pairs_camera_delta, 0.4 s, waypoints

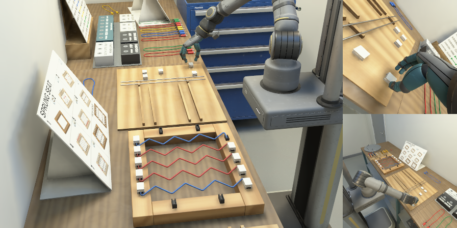R 86 -243 1779, 3 86 51, -99 8 -8, 31, tips 13 18 104, 20 62 106, 5 61 105. Base. Camera 743, -2 -86 -51

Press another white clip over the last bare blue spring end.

position x=+0 y=+19 z=+11 rotation rx=+0.2 ry=-0.8 rz=+0.1 grip=-1 thumb thumb_x=+0 thumb_y=+0 thumb_z=+0 index index_x=+0 index_y=+0 index_z=+0 middle middle_x=+0 middle_y=+0 middle_z=+0
